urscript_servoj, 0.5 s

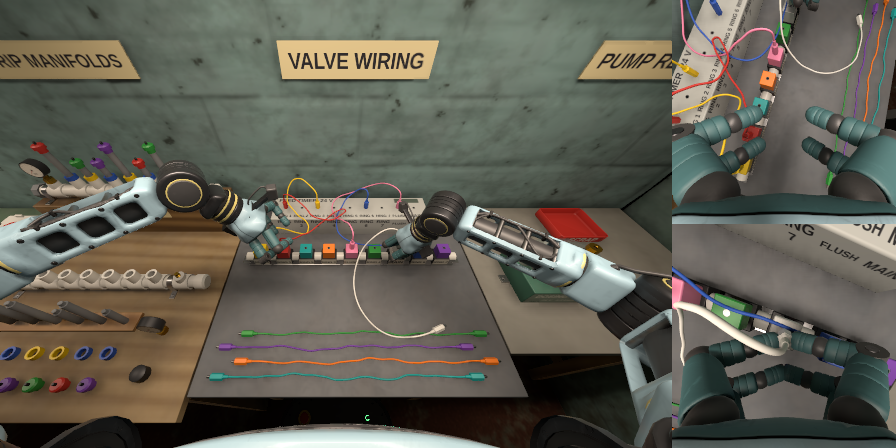R joints 55 53 -68 112 58 -78 125, 490 -182 70, 28 10 -95, 36 -93 1, 5, tips 19 -10 107, 19 12 107, -19 4 106, -19 -5 106. L joints 74 64 -74 122 97 -61 68, 438 112 189, 15 -57 -81, -97 -26 0, 37, tips 19 27 111, 19 -27 111, -19 -27 111, -19 27 111. Torso joints 693. Base. Head 0 49. Camera 131 0 590, 66 0 -75, 0 -100 0
servoj([0.9625, 0.9188, -1.1820, 1.9550, 1.0209, -1.3532, 2.1810]) # right
rq_move(243) # right
set_thumb([0.019, -0.010, 0.107]) # right
set_index([0.019, 0.012, 0.107]) # right
set_middle([-0.019, 0.004, 0.106]) # right
set_ring([-0.019, -0.005, 0.106]) # right
servoj([1.2855, 1.1255, -1.2970, 2.1206, 1.6978, -1.0568, 1.1847]) # left
rq_move(170) # left
set_thumb([0.019, 0.027, 0.111]) # left
set_index([0.019, -0.027, 0.111]) # left
set_middle([-0.019, -0.027, 0.111]) # left
set_ring([-0.019, 0.027, 0.111]) # left
set_torso([0.693])
set_base([0.000, 0.000, 0.0000])
set_head([-0.0012, 0.8496])

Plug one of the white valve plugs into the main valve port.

servoj([0.9486, 0.9139, -1.1883, 1.9395, 1.0103, -1.3328, 2.1764]) # right
rq_move(255) # right
set_thumb([0.019, 0.006, 0.092]) # right
set_index([0.019, -0.011, 0.083]) # right
set_middle([-0.019, -0.016, 0.083]) # right
set_ring([-0.019, 0.015, 0.083]) # right
servoj([1.2860, 1.1212, -1.2972, 2.1143, 1.6992, -1.0587, 1.1828]) # left
rq_move(171) # left
set_index([0.019, -0.026, 0.112]) # left
set_ring([-0.019, 0.027, 0.112]) # left
set_base([0.000, 0.000, 0.0001])
